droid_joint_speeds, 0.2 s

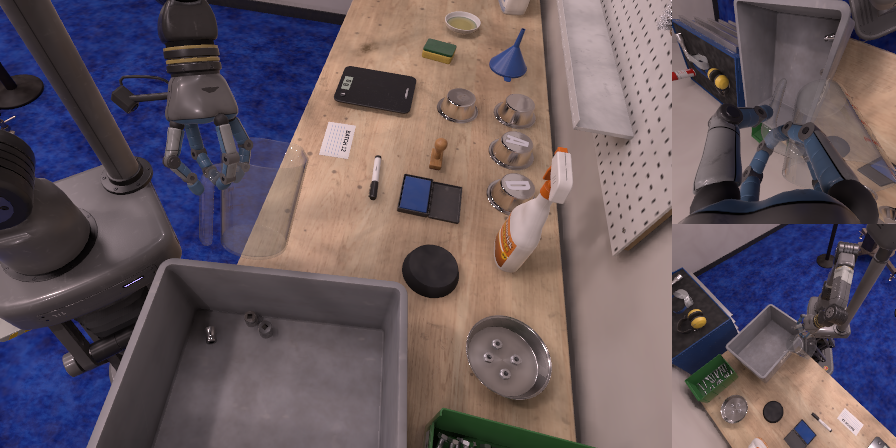R joints -79 2 107 -35 80 -20, 201 259 1270, 53 -20 -82, -20 91 -36, 39, tips 0 -25 122, -6 0 115, 0 28 120, -13 0 119. Torso joints 371. Camera 560 204 1666, -47 31 -82, 52 85 3

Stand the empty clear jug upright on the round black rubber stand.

[0.28, 0.48, -0.38, 0.33, -0.53, 0.19, 0.80, 0.000, 0.000, 0.000, 0.000, 0.000, 0.000, 0.000, 0.000, 0.000, 0.000, 0.000, 0.000, 0.000]
